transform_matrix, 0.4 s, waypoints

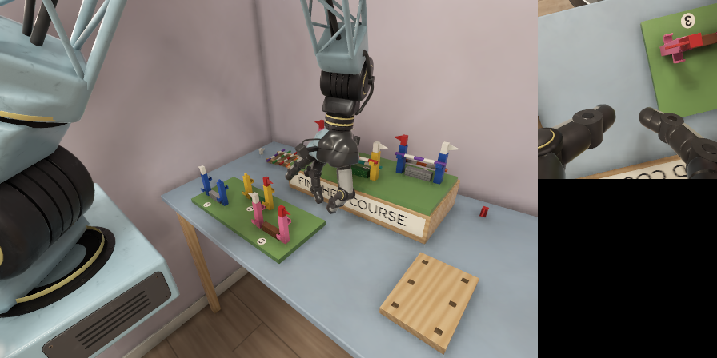R 557 -106 161, -17 7 -98, 29 96 2, 24, tips 0 -25 176, 30 124 157, 0 22 178, -30 124 157. Base. Camera 114 -432 544, 56 66 -50, 72 -69 -12
matrix: -0.941 0.293 -0.168 0.557 0.285 0.956 0.070 -0.106 0.181 0.018 -0.983 0.161; gripper: 0.024; thumb: 0.000 -0.025 0.176; index: 0.030 0.124 0.157; middle: 0.000 0.022 0.178; ring: -0.030 0.124 0.157
base: 0.000 0.000 0.000

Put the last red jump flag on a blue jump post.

matrix: -0.534 0.835 -0.130 0.578 0.820 0.550 0.158 -0.162 0.204 -0.023 -0.979 0.154; middle: 0.000 0.022 0.179; ring: -0.030 0.124 0.158
base: 0.000 0.000 0.001
